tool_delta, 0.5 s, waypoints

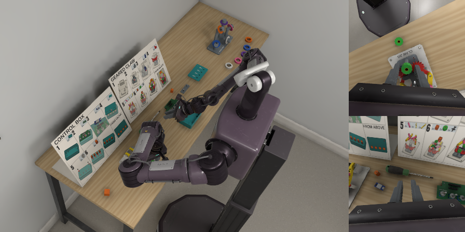R 162 1557 1187, -69 71 16, 24 1 97, 19. L 100 1590 913, 0 100 0, -87 0 -50, 35. Base. Camera 1674, 10 79 60, 99 -13 0

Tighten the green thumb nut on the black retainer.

R500500500 L500499500500500479486 B500500500
